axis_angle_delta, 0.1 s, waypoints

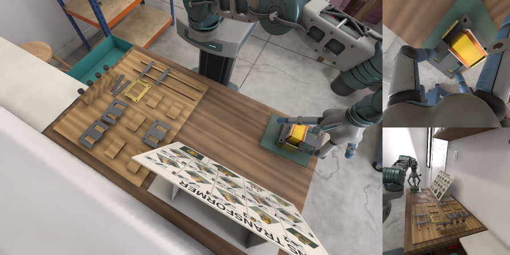R 365 578 68, 0 -1 -100, -100 -3 0, 72, tips 0 -45 157, 127 0 135, 0 46 158, -105 0 153. Base. Camera 758 335 617, -37 -21 -91, -51 86 1

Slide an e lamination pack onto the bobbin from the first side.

position: 0.2 -0.2 0.0; rotation: 0.48 -0.36 -0.80 0.9; gripper: 5.7; thumb: 0.0 3.2 -1.1; index: 0.0 0.0 0.0; middle: 0.0 -4.9 -2.5; ring: 0.0 0.0 0.0
base: 0.0 0.0 0.1
